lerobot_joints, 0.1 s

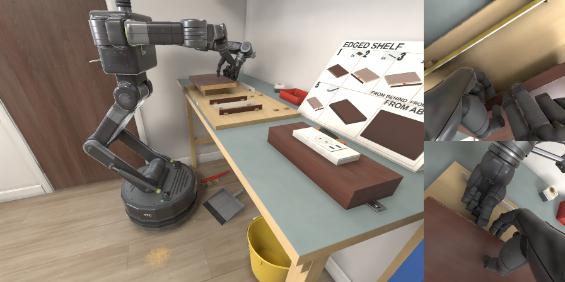R joints 91 0 -89 78 -105 79 -120, 457 128 939, -34 -5 -94, 88 34 -34, 43, tips 15 18 124, 24 76 125, 6 76 125, -10 41 66, -21 39 59. L joints 80 30 -85 54 115 -107 57, 456 172 918, -85 -48 -21, -18 -12 98, 9, tips 18 -30 107, 19 -62 109, 7 -46 63, -11 -43 56, -22 -42 51. Torso joints 287. Base. Camera 477 -1009 1147, -8 87 -49, 100 7 -3
{"right_j1.pos": 90.5, "right_j2.pos": 0.2, "right_j3.pos": -88.8, "right_j4.pos": 78.1, "right_j5.pos": -105.2, "right_j6.pos": 78.5, "right_j7.pos": -119.9, "right_grip.pos": 45, "right_thumb_x.pos": 14.9, "right_thumb_y.pos": 17.7, "right_thumb_z.pos": 124.2, "right_index_x.pos": 24.3, "right_index_y.pos": 76.1, "right_index_z.pos": 125.4, "right_middle_x.pos": 6.4, "right_middle_y.pos": 76.1, "right_middle_z.pos": 125.2, "right_ring_x.pos": -9.9, "right_ring_y.pos": 40.6, "right_ring_z.pos": 65.5, "right_little_x.pos": -21.0, "right_little_y.pos": 39.4, "right_little_z.pos": 59.1, "left_j1.pos": 80.3, "left_j2.pos": 29.9, "left_j3.pos": -85.1, "left_j4.pos": 53.9, "left_j5.pos": 114.9, "left_j6.pos": -107.1, "left_j7.pos": 57.0, "left_grip.pos": 9, "left_thumb_x.pos": 18.0, "left_thumb_y.pos": -30.2, "left_thumb_z.pos": 106.9, "left_index_x.pos": 19.1, "left_index_y.pos": -62.3, "left_index_z.pos": 108.6, "left_middle_x.pos": 6.6, "left_middle_y.pos": -45.5, "left_middle_z.pos": 62.9, "left_ring_x.pos": -10.6, "left_ring_y.pos": -42.8, "left_ring_z.pos": 56.3, "left_little_x.pos": -22.4, "left_little_y.pos": -42.0, "left_little_z.pos": 50.7, "t1.pos": 287.0, "forward.pos": 0.0, "left.pos": 0.0, "turn_left.pos": 0.0}

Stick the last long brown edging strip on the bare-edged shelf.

{"right_j1.pos": 90.5, "right_j2.pos": 0.4, "right_j3.pos": -88.8, "right_j4.pos": 78.5, "right_j5.pos": -105.3, "right_j6.pos": 78.6, "right_j7.pos": -119.7, "right_grip.pos": 44, "right_thumb_x.pos": 15.0, "right_thumb_y.pos": 17.8, "right_thumb_z.pos": 124.2, "right_index_x.pos": 23.3, "right_index_y.pos": 75.0, "right_index_z.pos": 125.3, "right_middle_x.pos": 6.0, "right_middle_y.pos": 73.8, "right_middle_z.pos": 125.3, "right_ring_x.pos": -9.9, "right_ring_y.pos": 40.6, "right_ring_z.pos": 65.2, "right_little_x.pos": -21.1, "right_little_y.pos": 39.3, "right_little_z.pos": 58.9, "left_j1.pos": 80.3, "left_j2.pos": 30.0, "left_j3.pos": -85.1, "left_j4.pos": 54.0, "left_j5.pos": 114.9, "left_j6.pos": -107.0, "left_j7.pos": 57.0, "left_grip.pos": 6, "left_thumb_x.pos": 18.0, "left_thumb_y.pos": -30.2, "left_thumb_z.pos": 105.9, "left_index_x.pos": 19.1, "left_index_y.pos": -61.3, "left_index_z.pos": 108.6, "left_middle_x.pos": 6.6, "left_middle_y.pos": -45.5, "left_middle_z.pos": 62.8, "left_ring_x.pos": -10.3, "left_ring_y.pos": -42.9, "left_ring_z.pos": 56.6, "left_little_x.pos": -21.9, "left_little_y.pos": -41.6, "left_little_z.pos": 51.0, "t1.pos": 287.0, "forward.pos": 0.1, "left.pos": 0.1, "turn_left.pos": 0.0}
